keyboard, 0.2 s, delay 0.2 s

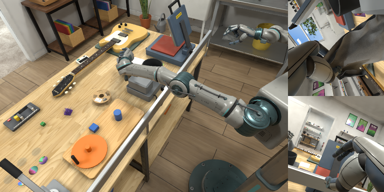R 475 627 983, -71 69 15, -54 -67 51, 50, tips 15 15 122, 24 80 123, 7 80 123, -9 31 78, -18 32 70. L -166 717 962, -62 33 71, -75 0 -66, 0, tips 19 -50 120, 23 -63 123, 4 -46 122, -13 -50 120, -28 -65 107. Camera 1782, -3 75 66, 100 4 0

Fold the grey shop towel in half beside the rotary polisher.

R> x1 L> a6 f3 s2 q3
